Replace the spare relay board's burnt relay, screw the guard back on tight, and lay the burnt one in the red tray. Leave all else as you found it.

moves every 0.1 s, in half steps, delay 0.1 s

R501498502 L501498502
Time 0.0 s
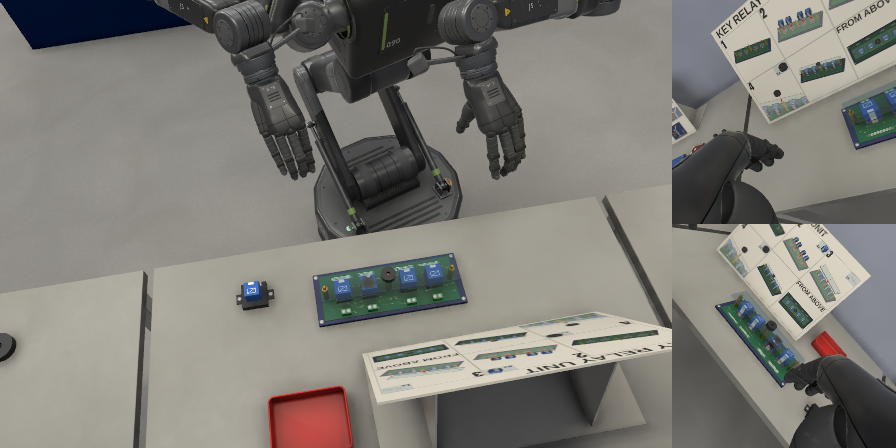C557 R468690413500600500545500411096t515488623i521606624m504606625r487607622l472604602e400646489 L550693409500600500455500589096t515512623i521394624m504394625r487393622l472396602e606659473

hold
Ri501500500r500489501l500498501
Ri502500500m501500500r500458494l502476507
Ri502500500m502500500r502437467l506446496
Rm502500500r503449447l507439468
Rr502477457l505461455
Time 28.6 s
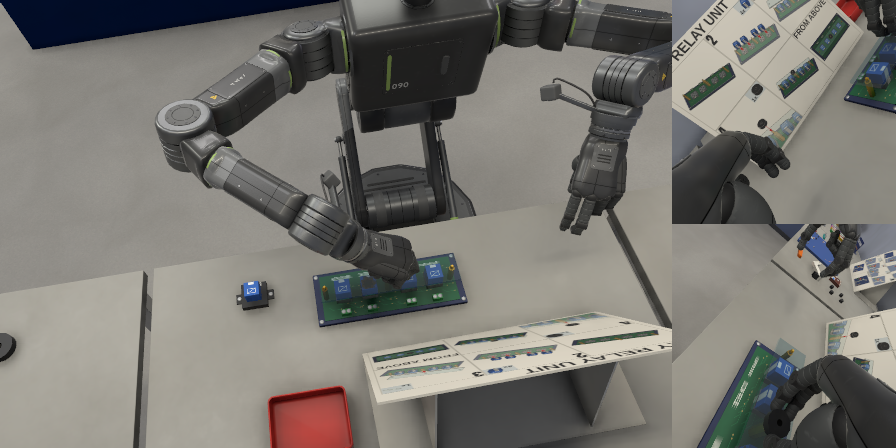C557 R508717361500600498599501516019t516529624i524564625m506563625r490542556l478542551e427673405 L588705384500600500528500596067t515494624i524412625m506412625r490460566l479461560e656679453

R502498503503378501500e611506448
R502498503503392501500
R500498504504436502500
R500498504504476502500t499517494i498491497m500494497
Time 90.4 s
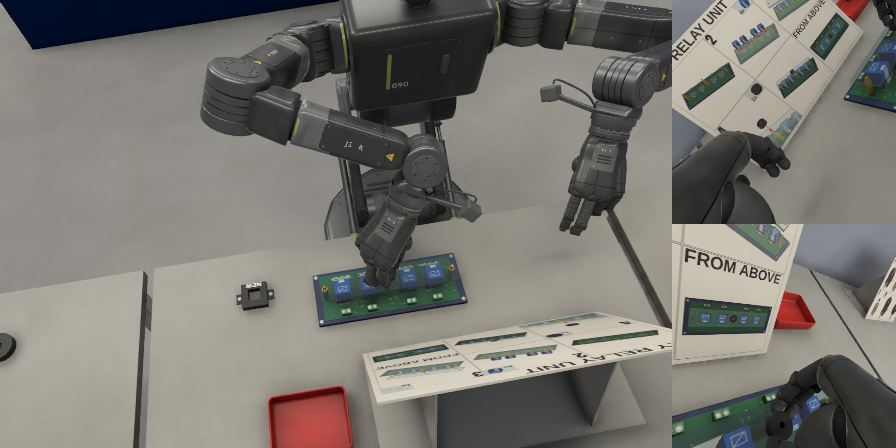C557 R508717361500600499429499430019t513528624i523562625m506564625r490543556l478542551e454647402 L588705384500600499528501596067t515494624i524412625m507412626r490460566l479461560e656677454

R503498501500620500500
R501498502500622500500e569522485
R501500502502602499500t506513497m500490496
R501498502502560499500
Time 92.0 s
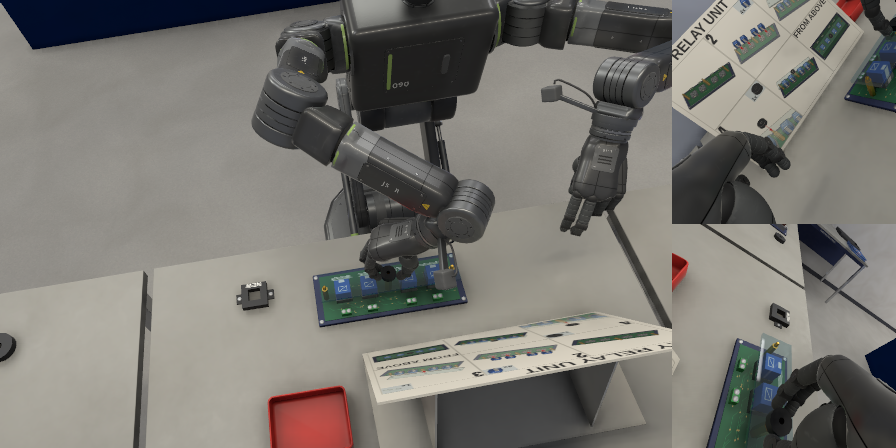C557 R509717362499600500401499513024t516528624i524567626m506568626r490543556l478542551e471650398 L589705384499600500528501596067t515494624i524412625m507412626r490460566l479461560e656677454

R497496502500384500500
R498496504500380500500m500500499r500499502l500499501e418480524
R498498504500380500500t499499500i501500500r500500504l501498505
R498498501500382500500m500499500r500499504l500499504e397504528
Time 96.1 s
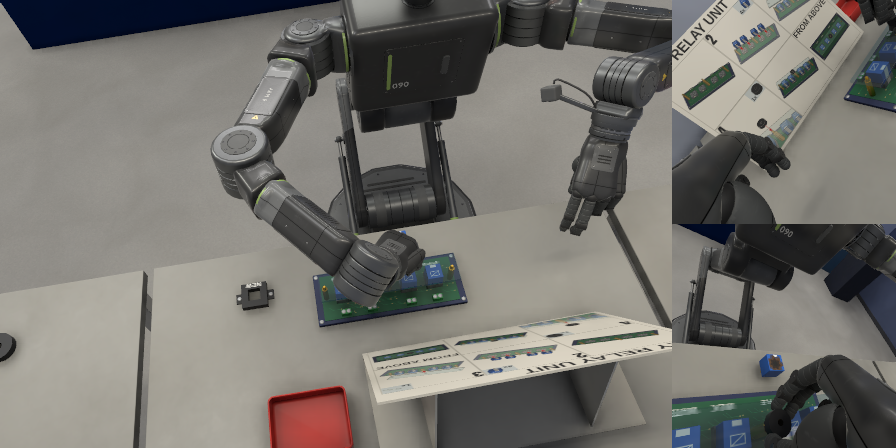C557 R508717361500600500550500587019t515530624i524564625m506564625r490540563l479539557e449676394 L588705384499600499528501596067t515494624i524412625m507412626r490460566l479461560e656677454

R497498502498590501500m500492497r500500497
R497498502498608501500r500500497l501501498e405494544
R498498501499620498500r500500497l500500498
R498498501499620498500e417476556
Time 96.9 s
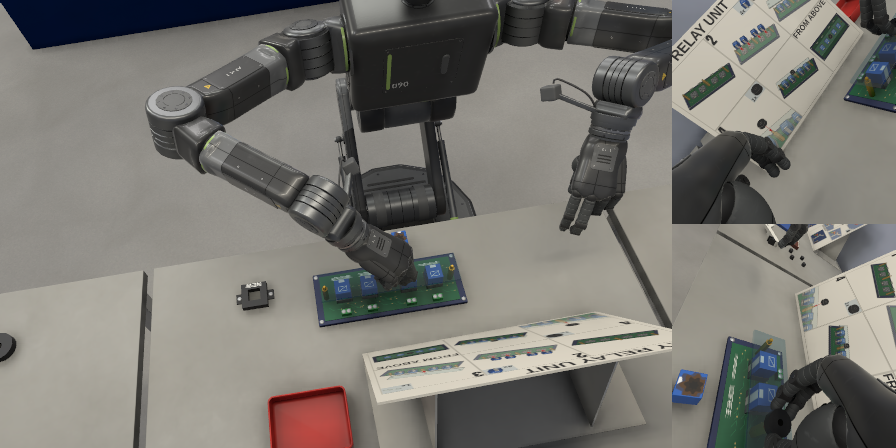C557 R508717361499600501593501464019t515530624i524564625m506563625r490541557l479539552e421668411 L588705384499600499528501596067t515494624i524412625m507412626r490460566l479461560e656677454

R500498500497584499500
R500498500499584498500
R500498500500586500500r499501499l500501499e527476487
R500496500500590500500
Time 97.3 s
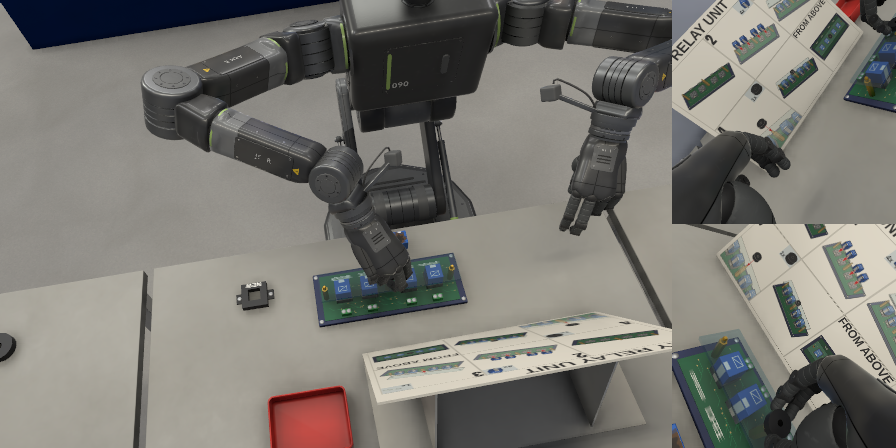C557 R508717362500600501557500418019t515529624i524563625m506563625r490541557l479540551e421659414 L588705384499600499528501596067t515494624i524412625m507412626r490460566l479461560e656677454

R500498500500600500500
R500498500498612501500e586456464
R500496500498620501500t501516495i499492498r500501500l500501500
R500496500498622501500e611468462
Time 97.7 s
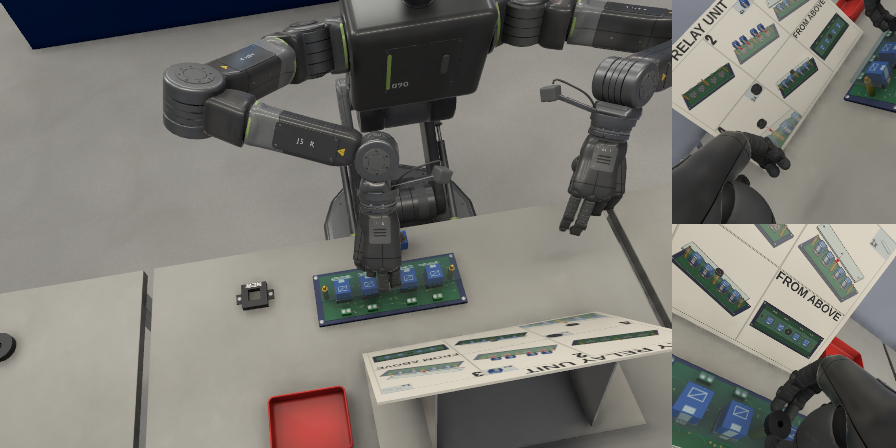C557 R508717362500600501487501401019t515528624i524563625m506562625r490542556l478541551e433653408 L588705384500600499528501596067t515494624i524412625m507412626r490460566l479461560e656677454

R498498501500622500500
R498498501501620502500e602496470
R498498501501620502500e604490481
R498498501501622502500t505517495i498494498e597484492
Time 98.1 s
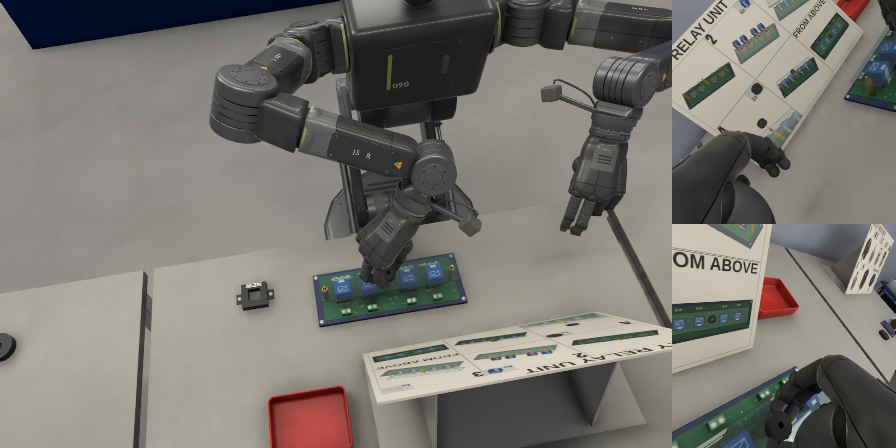C557 R508717361500600500411500454019t512528624i524561625m506563625r490543556l478542551e459649400 L588705384500600500528501596067t515494624i524412625m507412626r490460566l479461560e656677454

R498496501500622500500
R498498501502620499500e559526484
R498498501502586499500
R498496501502542499500
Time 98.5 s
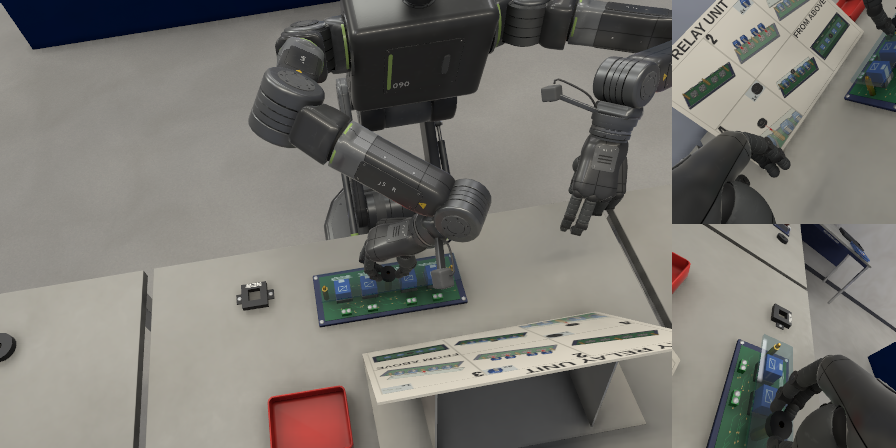C557 R508717361500600500403500525019t512529624i524562625m506563626r490543556l478542551e470650398 L589705384499600499528501596067t515494624i524412625m507412626r490460566l479461560e656677454

hold
hold
Rt504511498i499495499m500495498
R498498501499498498500t501503500i500499500m500499500
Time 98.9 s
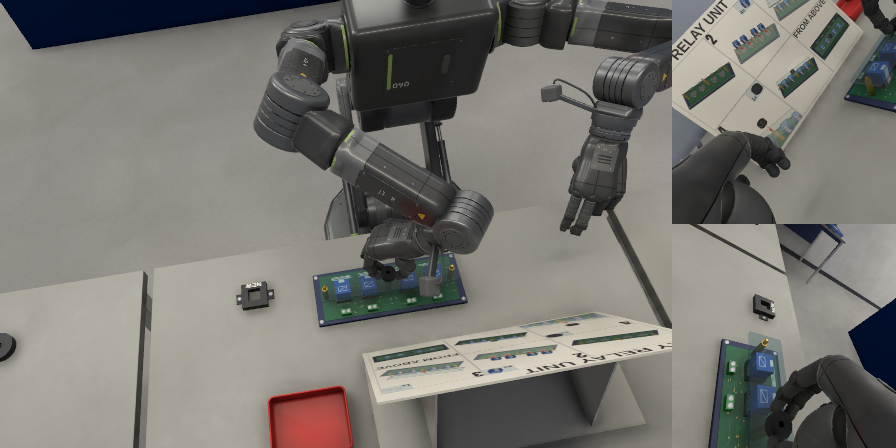C557 R508717361500600500406500535019t513529624i524562625m506563626r490543556l478542551e472652398 L588705384499600499528501596067t515494624i524412625m507412626r490460566l479461560e656677454

R498498501499494498500t500499500i500501500m500501500
R500498500502486499500t500499500i500501500m500502500
R500498500502468499500t500498500i500502500m500502500
R499498503502448499500t500498500i500503500m500502500
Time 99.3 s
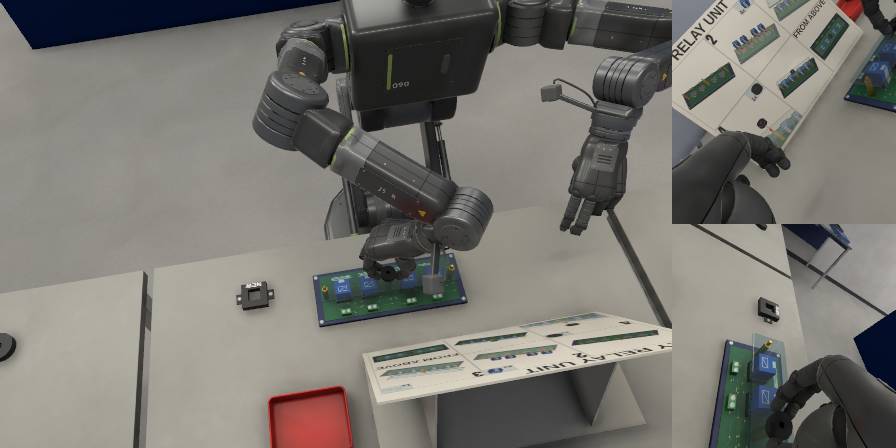C557 R508717361499600500403500524023t512527624i524564626m506566626r490543556l478542551e471651398 L588705384499600499528501596067t515494624i524412625m507412626r490460566l479461560e656677454

R498498504502420499500t500496500i500504500m500503500
R499498503502394499500i500504500m500504500e450472518
R499496503501382497500m500502500
R497498502500382500500t502500500m500501500r500500503l500500503e421480525
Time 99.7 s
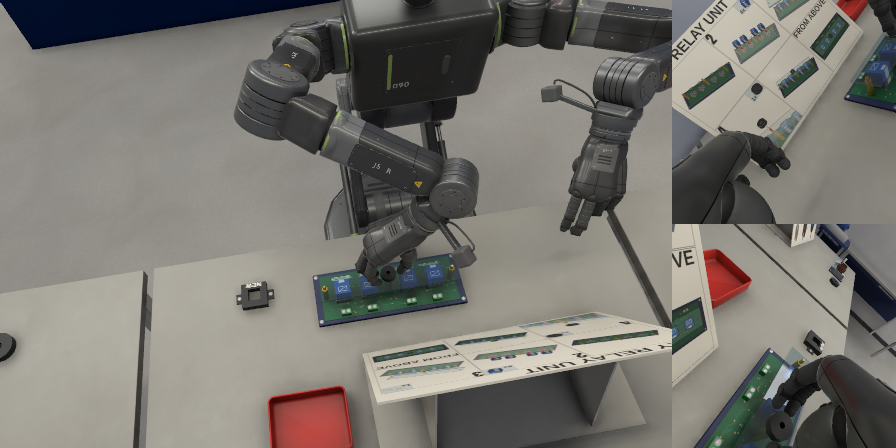C557 R508717361500600500406500466030t512523624i524568626m506569626r490543556l478542551e465647400 L588705384499600499528501596067t515494624i524412625m507412626r490460566l479461560e656677454

R497500502500382500500t502501500i500501500r500499504l501498505
R498498501500382500500t502501500m501500499r500498507l501497506e400506529
R498498501502382499500l501499503
R499498503502382499500r500500503l500500502e392530536
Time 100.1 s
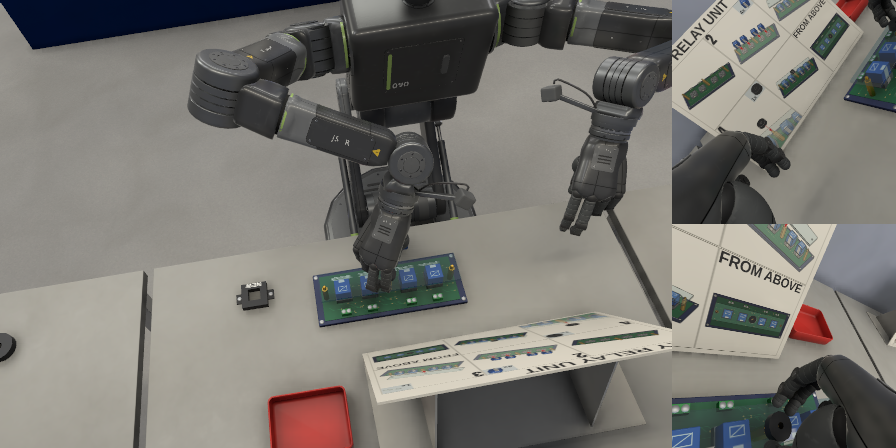C557 R508717361499600501464500407031t514524624i524569626m506570625r490541562l478540556e447645406 L588705384499600499528501596067t515494624i524412625m507412626r490460566l479461560e656677454

R497498502499388498500r500500502l500500502
R497498502499396498500r500500502
R498500501501406497500
R499498498501412497500l501500501e458538515
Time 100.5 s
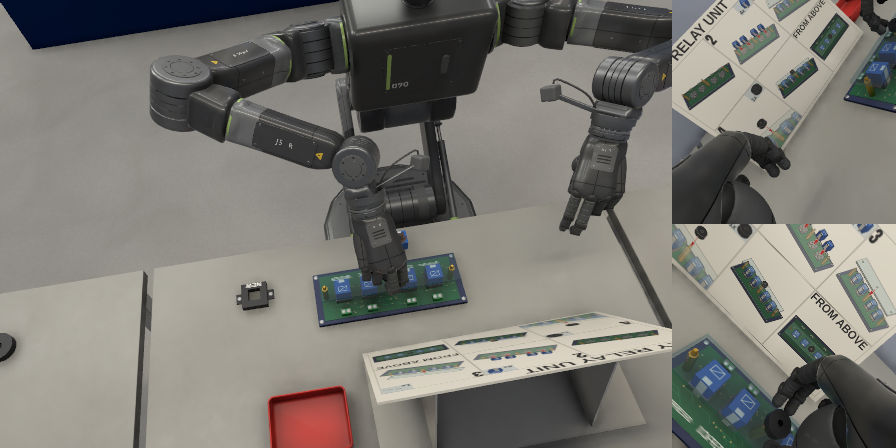C557 R508717362499600500541501409030t514524624i524570626m507570625r490541565l478540558e427653412 L588705384499600499528501596067t515494624i524412625m507412626r490460566l479461560e656677454

R497498499502418499500r500499501
R498498501502420499500e483554492
R498500501502418499500e494574480
R497500499502414499500
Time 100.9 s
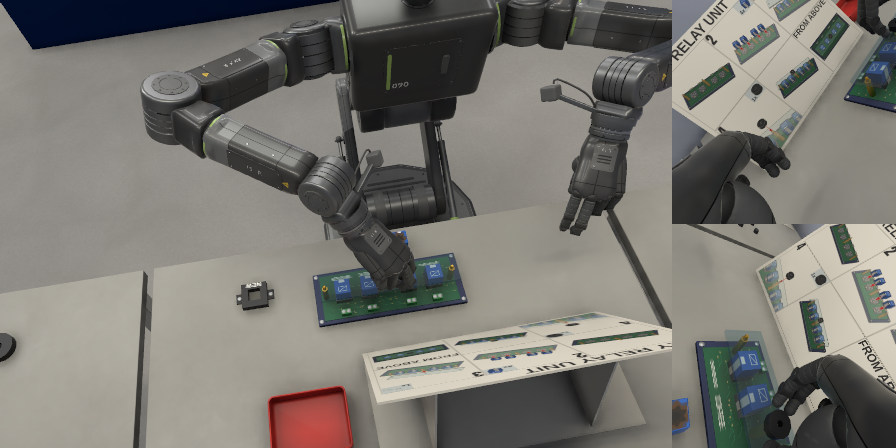C557 R508717362499600500585501447030t514524624i524570626m507570625r490540566l479540559e421662413 L588705384499600499528501596067t515494624i524412625m507412626r490460566l479461560e656677454

R498500501502408499500
R501496502499400498500
R501498502499392498500e564524452
R501498502500384500500
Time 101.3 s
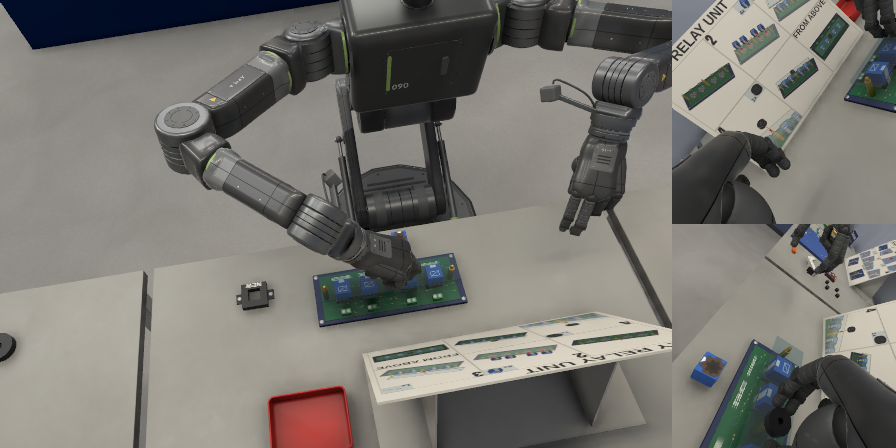C557 R508717361500600500599500512030t514524624i524570626m507570625r490540566l479540559e425673407 L588705384500600499528501596067t515494624i524412625m507412626r490460566l479461560e656677454

R501498502500382500500
R499500503501380502500e611506451
R499498503501406502500
R499496503501450502500
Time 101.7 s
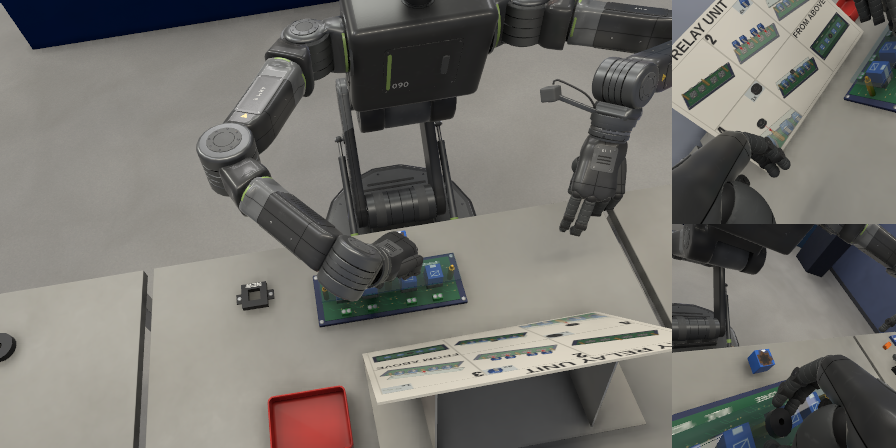C557 R508717361501600500553499585030t514524624i524570626m507570625r490540566l479540559e448676395 L588705384500600500528501596067t515494624i524412625m507412626r490460566l479461560e656677454

hold
hold
hold
Rt501502500i500496500m500498500
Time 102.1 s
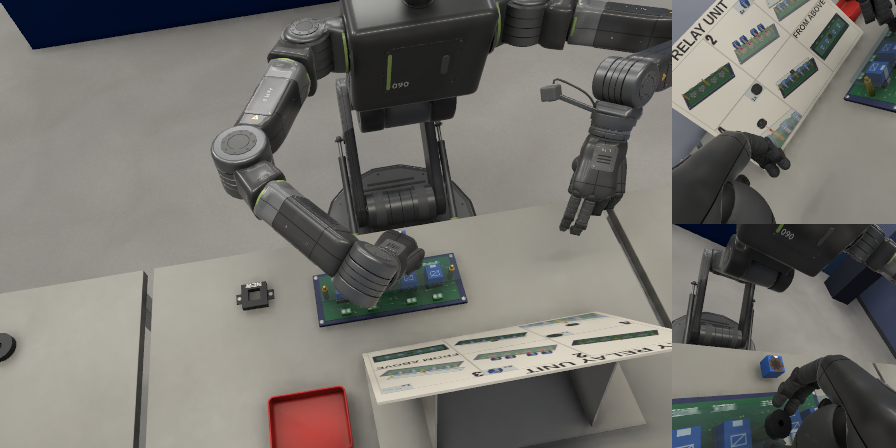C557 R508717361500600501547499588030t514524624i524570626m507570625r490540566l479540559e450676394 L588705384499600499528501596067t515494624i524412625m507412626r490460566l479461560e656677454

Rt501505500i500494500m500496500
Ri500494500m500496500
Rt500504500i500494500m500496500
Rt500499500i499499499m500495500
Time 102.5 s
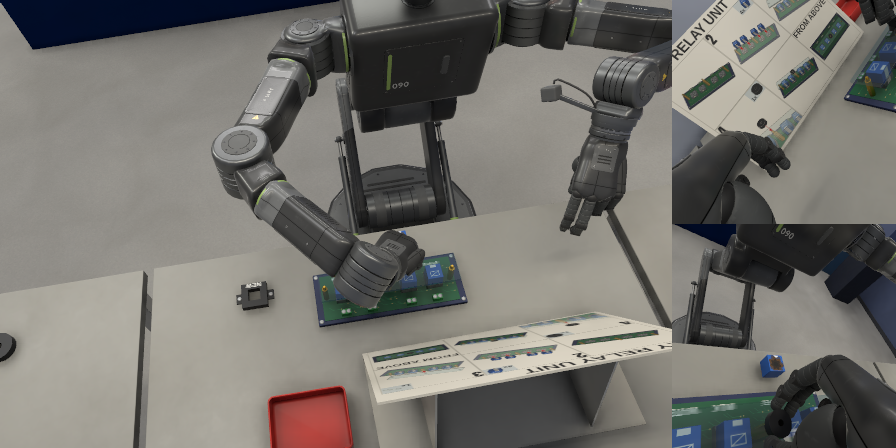C557 R508717361500600500547500588022t515528624i525565626m507565625r490540566l479540559e450676394 L588705384499600499528501596067t515494624i524412625m507412626r490460566l479461560e656677454

Rt500499500i499497499m499500500
R498500501t501507498i499494498m500498499r500500499
Rt501514497i499491498m500495498r500500497l500500497
R498498501498504501500t501515496i499490497m500494497
R498498501498530501500r500500497
R498498501498560501500i498490497m499494498r500500497l501501498e449498516
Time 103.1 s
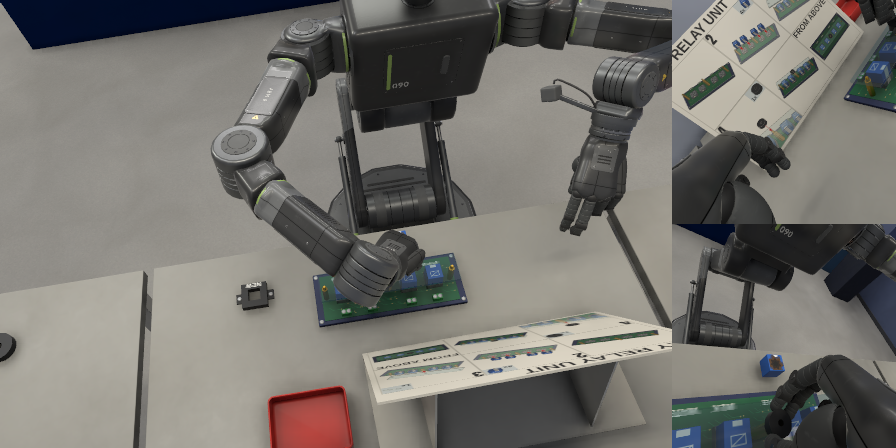C557 R508717361499600500550500586020t515529624i525564625m506564625r490540563l479540557e450676394 L588705384499600500528501596067t515494624i524412625m507412626r490460566l479461560e656677454

R498498501497588499500t502514496i498490497l501501498
R498498501497610499500t503515496i498489497m500493498r500500497l501501498e407488543
R497498499497620499500m500494498r500501497l500500498
R499498498499620498500l500500498e420476553
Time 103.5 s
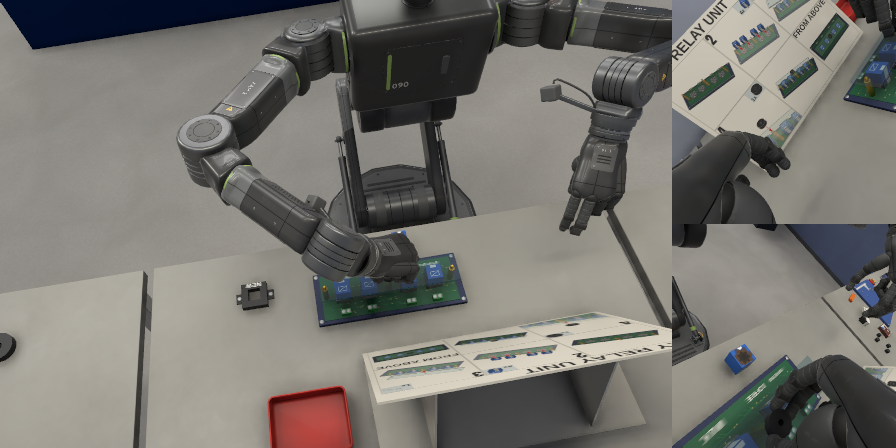C557 R508717361498600500593502538019t514529624i525564626m506564625r490540560l479541554e435675400 L588705384499600499528501596067t515494624i524412625m507412626r490460566l479461560e656677454

R499498498499610498500i497489497r500501497l500500498
R500498500499596498500e461456539
R500498500499590498500
R500498500499586498500t502516495r500501499l500501499e492448524
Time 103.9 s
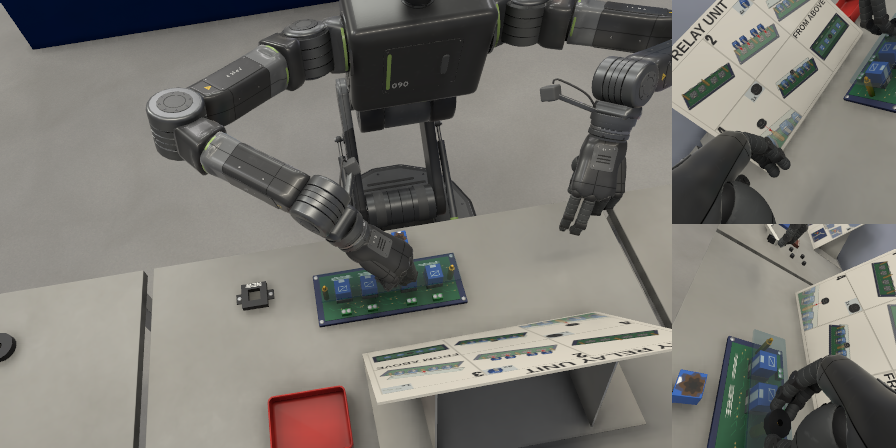C557 R508717361499600501590502457019t515529624i524563626m506563624r490541557l479541552e421666412 L588705384499600500528501596067t515494624i524412625m507412626r490460566l479461560e656677454

R500498500497586499500
R498498501498586501500
R499498498500586500500t502517495m500496499r499501499e526478488
R499498498500588500500
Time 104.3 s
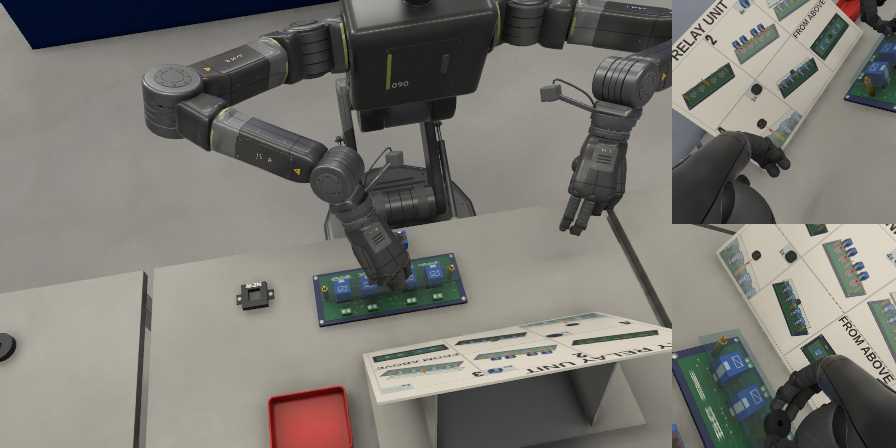C557 R508717362499600501556502417019t515529624i524563626m506562624r490542556l478542551e422658413 L588705384499600499528501596067t515494624i524412625m507412626r490460566l479461560e656677454

R500498500500600500500
R500498500498612501500
R500498500498620501500e605462459
R499498498498622501500
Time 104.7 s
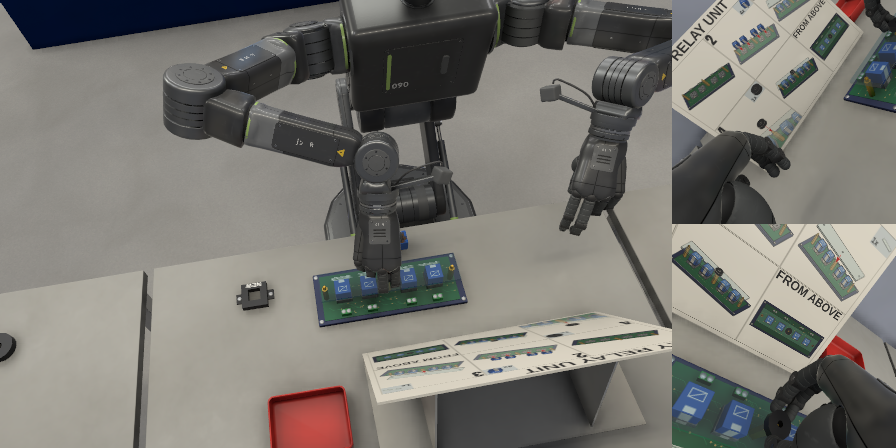C557 R508717362501600501487501401019t514528624i524562626m506562625r490542556l478542551e433654408 L588705384500600499528501596067t515494624i524412625m507412626r490460566l479461560e656677454

R499498498501622502500e609482466
R497498499501622502500
R498498501501620502500e602488482
R498498501501622502500t506518495i499492497m500497498r500501500e596486491
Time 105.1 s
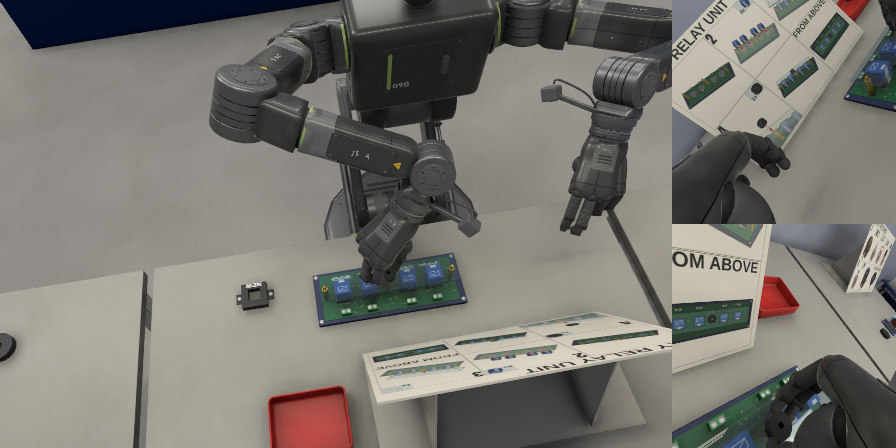C557 R508717361501600500416501445019t513528624i524562625m506562625r490542556l478542551e454650401 L589705384499600500528501596067t515494624i524412625m507412626r490460566l479461560e656677454

R498498501500622500500
R498498501500620500500e560526483
R498498501502588499500
R498498501502542499500
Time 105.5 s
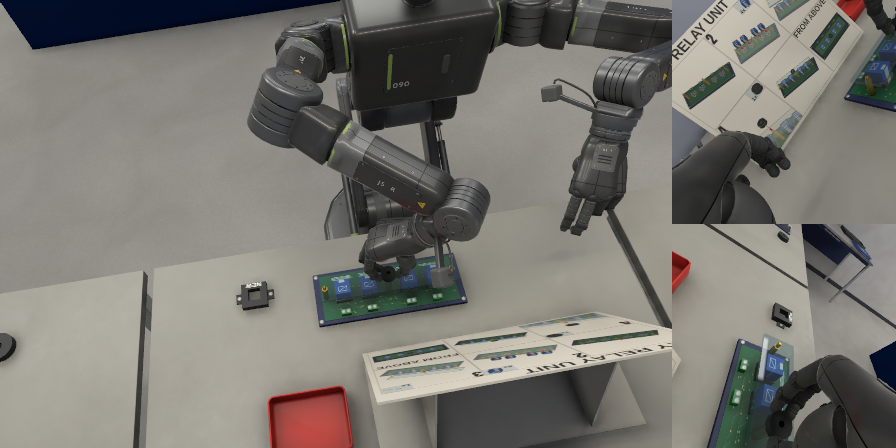C557 R508717361500600499403501526019t513529624i524562625m506564625r490543556l478542551e470650398 L589705384499600499528501596067t515494624i524412625m507412626r490460566l479461560e656677454

Rt507517495i498490497m500494498
hold
hold
Rt505511497i499493498m500497499
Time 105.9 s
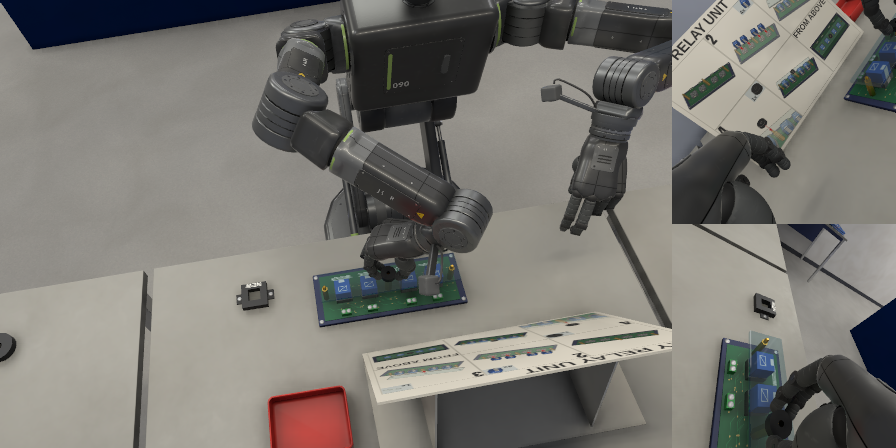C557 R508717361500600499406501535019t514529624i524563625m506563625r490543556l478542551e472652398 L588705384499600499528501596067t515494624i524412625m507412626r490460566l479461560e656677454

Rt501503500i500498500m500499500
R497498499502494499500t500499500i500501500m500501500
R497498499502484499500t500499500i500501500m500502500
R500498500502468499500t500499500i500502500m500502500
R499498503502448499500t501498500i500503500m500503500e485482510
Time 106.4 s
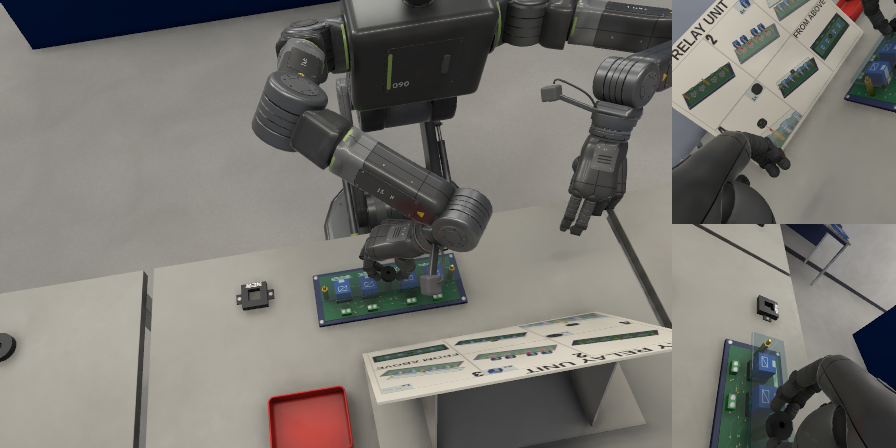C557 R508717361500600499405501530023t513527624i524564626m506565625r490543556l478542551e471651398 L588705384499600499528501596067t515494624i524412625m507412626r490460566l479461560e656677454

R499498503501418497500t501496500i500504500m500504500e479456523
R499498503500396500500t500497500
R498496504500384500500t501499500i500503500m500501500r500500503l500500502
R497498502502380499500r500500504l500499503
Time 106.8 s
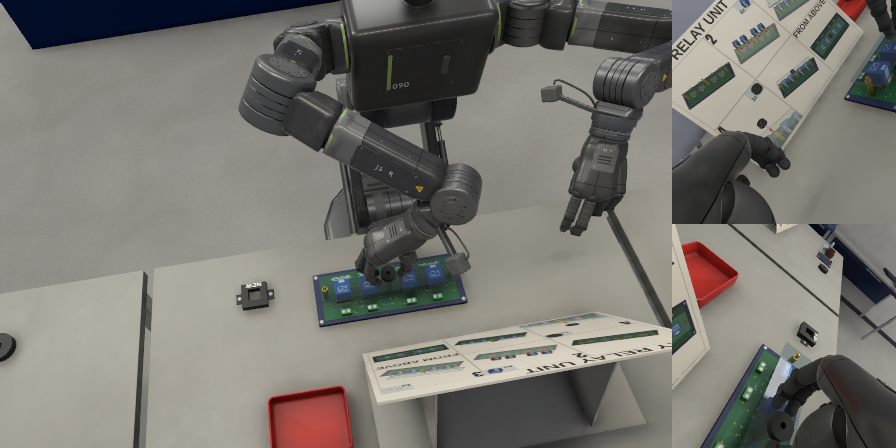C557 R508717361501600500403501477030t513524624i524568626m506569625r490543556l478542551e466645402 L588705384499600499528501596067t515494624i524412625m507412626r490460566l479461560e656677454

R498498501502380499500i499501500m501500500r500496505l501497504
R498498501500382500500t501500500r500498505l501498505e399508527
R499500503499380498500r500500504l500500503
R499498503499382498500r500501503l500500503e393534533
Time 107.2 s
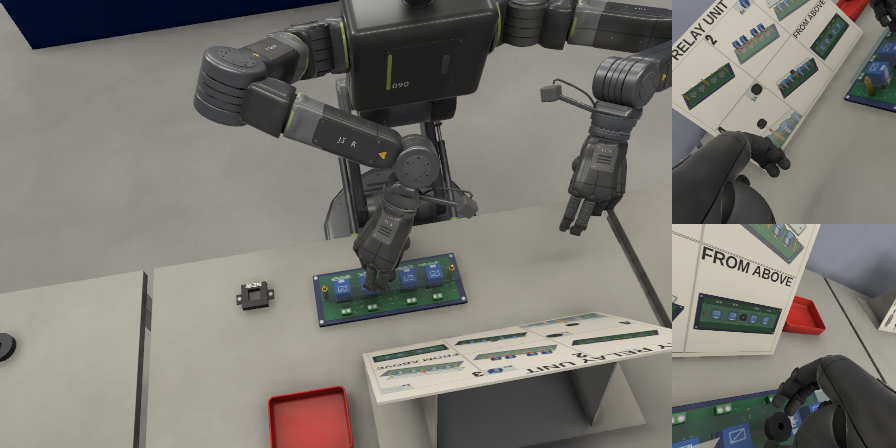C557 R508717361500600502454501411031t514524624i524570626m506569625r490540562l479539556e447644406 L588705384499600499528501596067t515494624i524412625m507412626r490460566l479461560e656677454

R497498502500388500500r500500502
R496498500500396500500e421542529
R498500501501404497500r500499501l501500501
R500498500501412497500r500499501
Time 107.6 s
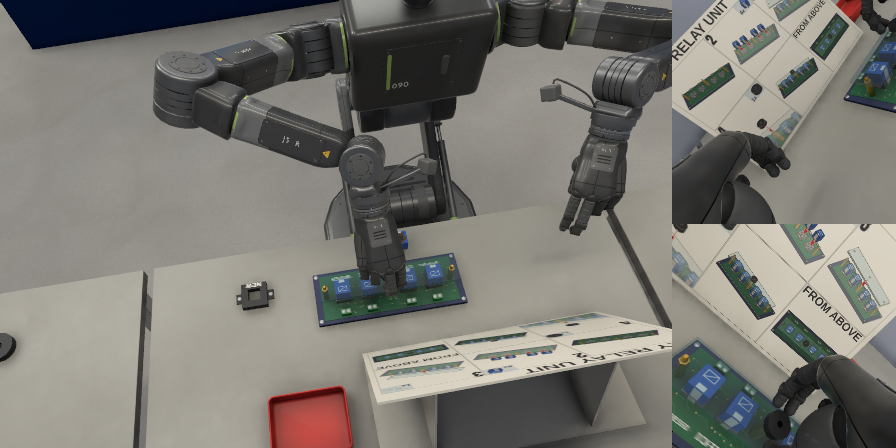C557 R508717362498600501532501405031t515524624i524570626m507569625r490541565l478539559e428652412 L588705384499600499528501596067t515494624i524412625m507412626r490460566l479461560e656677454

R499498498502420499500
R499498498502418499500e480558491
R498500501502418499500
R497500502502414499500
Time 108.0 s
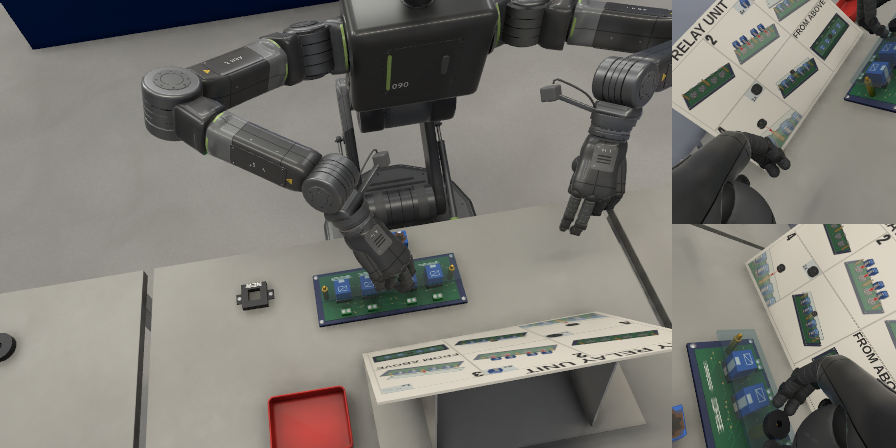C557 R508717361498600501580502441031t515524624i524570626m507569625r490540566l479539559e421661413 L588705384499600499528501596067t515494624i524412625m507412626r490460566l479461560e656677454

R498498501502408499500
R501498502500400500500
R501498502499392498500e561526454
R501498502500386500500
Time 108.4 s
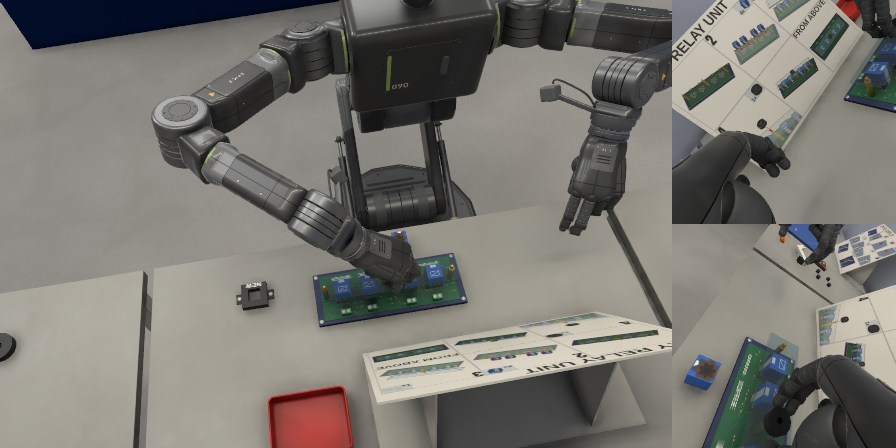C557 R508717361498600500600502502031t515524624i524570626m507569625r490540566l479539559e425671407 L588705384500600499528501596067t515494624i524412625m507412626r490460566l479461560e656677454

R499498503500380500500
R500502504501378502500e611512448
R501498502501406502500
R501496502501450502500
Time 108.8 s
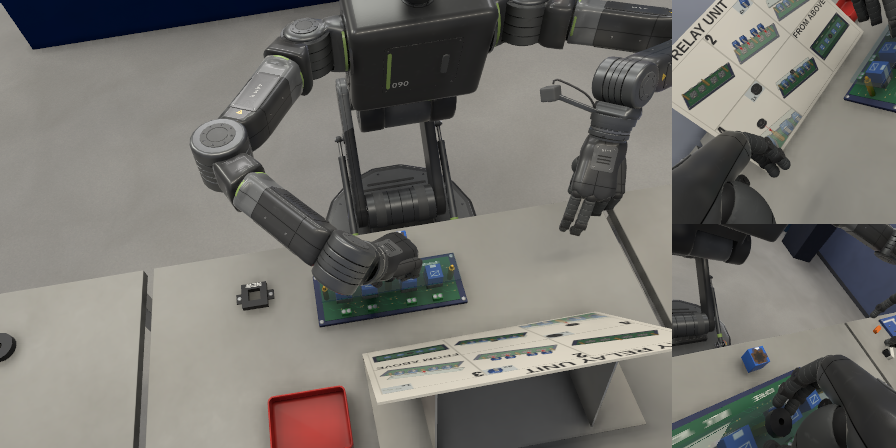C557 R508717361500600499566501575031t515524624i524570626m507569625r490540566l479539559e443675397 L588705384500600499528501596067t515494624i524412625m507412626r490460566l479461560e656677454

hold
hold
hold
Rt500503500i500496500m500498500
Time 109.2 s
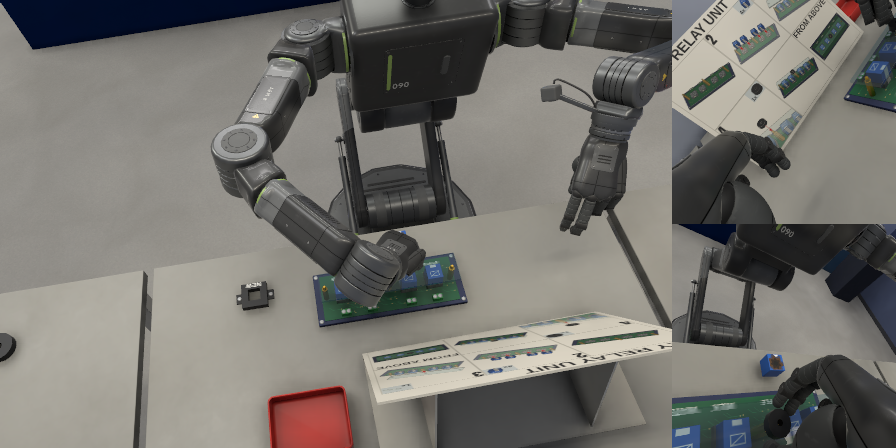C557 R508717361500600500548500588031t515524624i524570626m507569625r490540566l479539559e450675394 L588705384499600499528501596067t515494624i524412625m507412626r490460566l479461560e656677454

Rt500505500i500494500m500495500
Rt500505500i500494500
Rt500505500i500493499m500495500
Rt501500500i500499499m500495500
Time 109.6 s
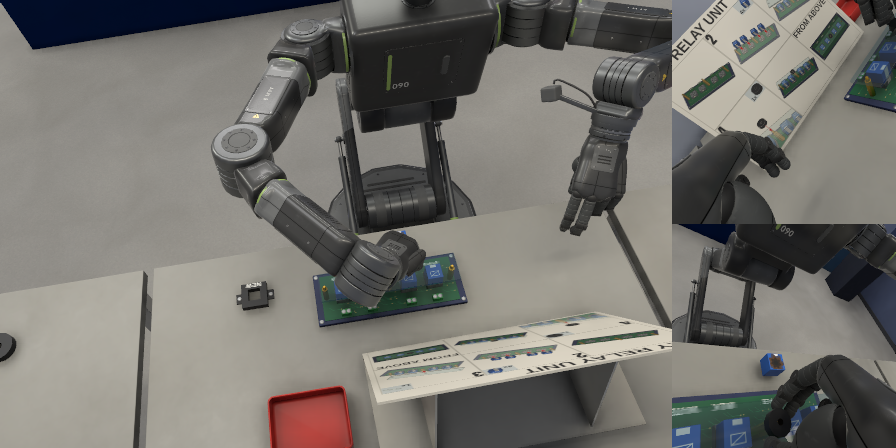C557 R508717361499600500548501588023t515527624i524565626m507566625r490540566l479539559e450675394 L588705384499600499528501596067t515494624i524412625m507412626r490460566l479461560e656677454

Rt501504499i500496499m500499499
Rt501511497i499493498m499497498r500501498l500500499
Rt501516495i499491497m499494497r500500497l500500497
R497498502499504498500t501512497i499492498m500495498
R497498502499528498500t501512497m500494498r500500497l501500497e474496507
R497498502500558500500i498492498r500500497
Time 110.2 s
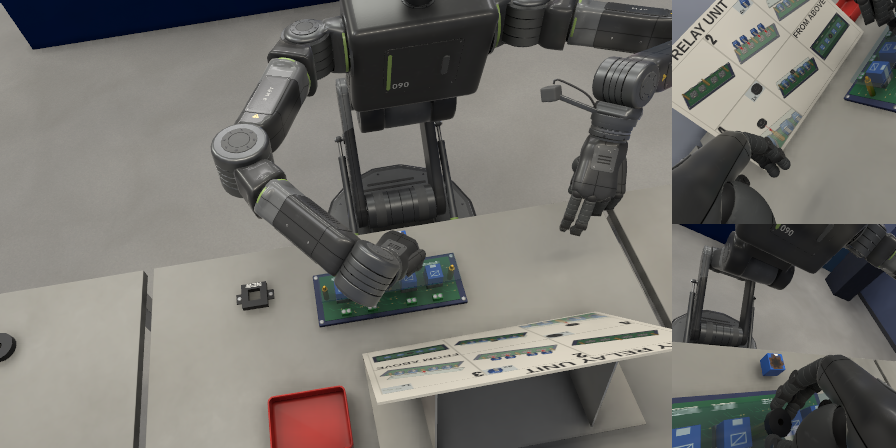C557 R508717361499600499549501587020t515529624i524564625m506564625r490540563l479539557e449675395 L588705384499600500528501596067t515494624i524412625m507412626r490460566l479461560e656677454

R497498502500588500500t502513497i498492498l501501498
R497498499497610499500t503515496i498491498m500493498r500500497l500500498e404490547
R497498499497620499500t503517495i498490497m500492497l500500498
R498498501499620498500r500501497l500500498e420470556
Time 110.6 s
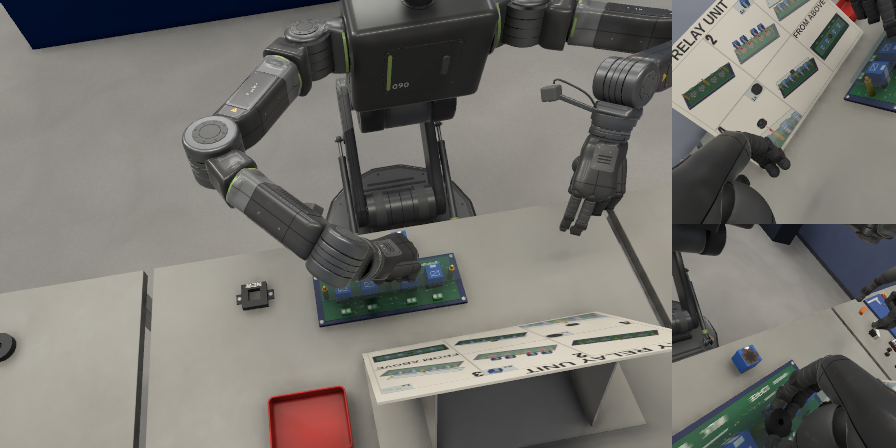C557 R508717361498600499593502537020t515529624i524564626m507565625r490540560l479540554e430673404 L588705384499600499528501596067t515494624i524412625m507412626r490460566l479461560e656677454

R498500501499608498500t502516495l500501498
R500498500499596498500e462456541 Le499500498
R499498498499590498500
R499498498497584499500r500501499l500501499e495444525
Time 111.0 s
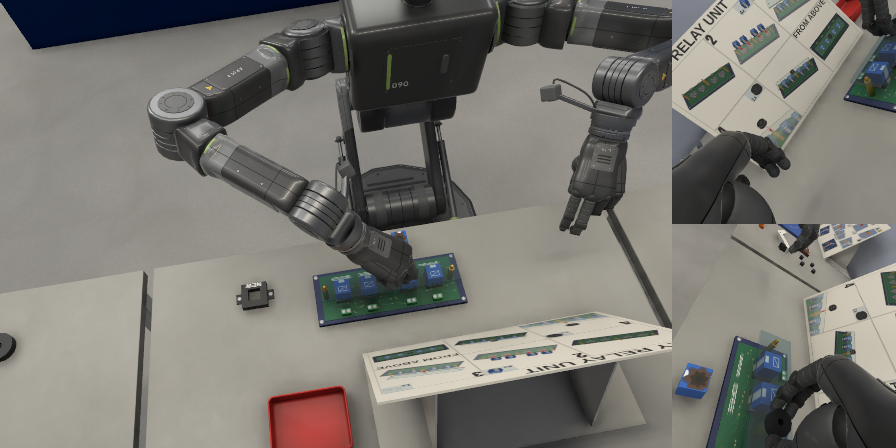C557 R508717361499600501596502471020t515529624i524563626m507564625r490541557l479540552e422667411 L588705384499600499528501596067t515494624i524412625m507412626r490460566l479461560e656677454

R500498500497582499500
R500498500500582500500e515464502
R500498500500584500500m499494498r499501499e521496484
R499498498500588500500
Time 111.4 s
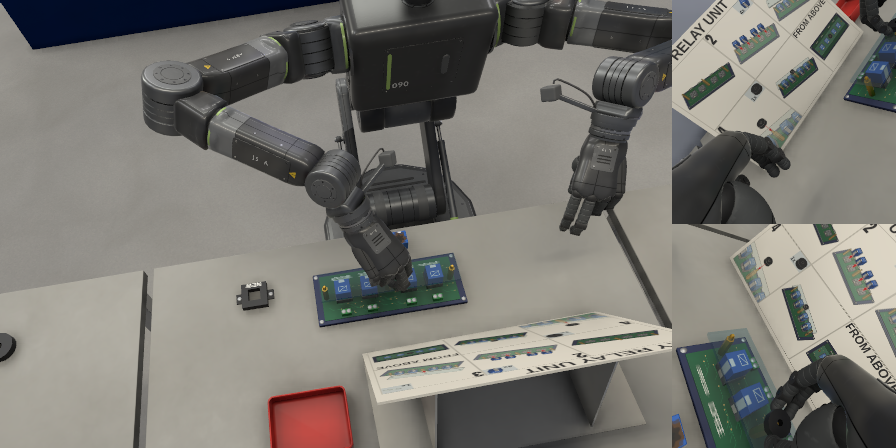C557 R508717362499600501563501423020t515528624i524563626m507563625r490542556l478541551e422657414 L588705384499600499528501596067t515494624i524412625m507412626r490460566l479461560e656677454

R499498498500598500500
R499498498498612501500
R499498498498618501500
R497498499499622503500e607472460
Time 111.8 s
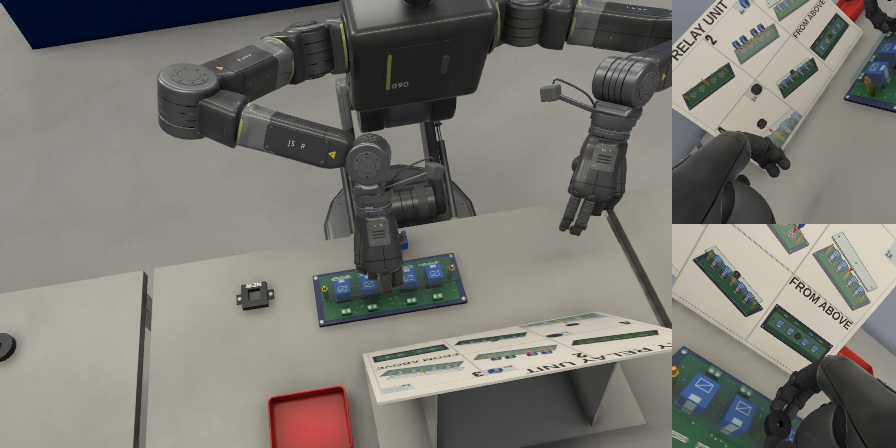C557 R508717361501600501489501401020t514528624i524562625m506563625r490542556l478542551e437653406 L588705384500600499528501596067t515494624i524412625m507412626r490460566l479461560e656677454

R497498499501622502500i499493498r500501500
R497498499501622502500e608492469
R498498501501622502500e602486482
R497498502501622502500t506519495i499494498e602480492
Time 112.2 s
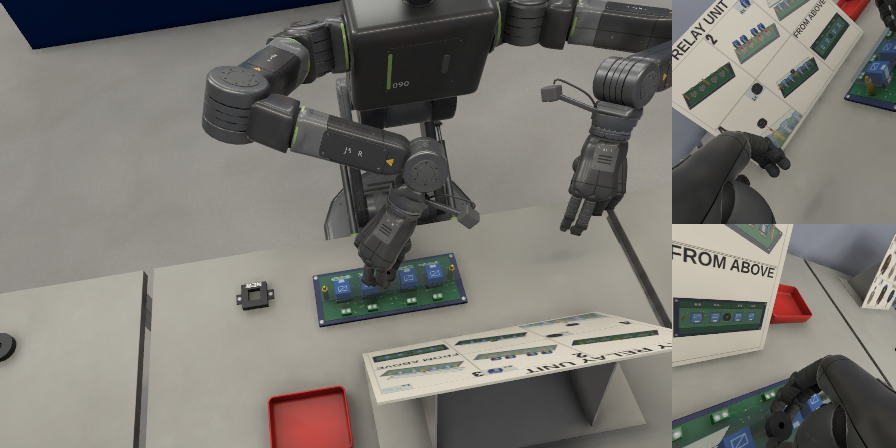C557 R508717361502600501424502435019t512527624i524561625m506563625r490543556l478542551e453650401 L589705384499600499528501596067t515494624i524412625m507412626r490460566l479461560e656677454

R497498502501622502500e595486496
R498496501501622502500
R498496501501590502500
R498498501502546499500m500492497
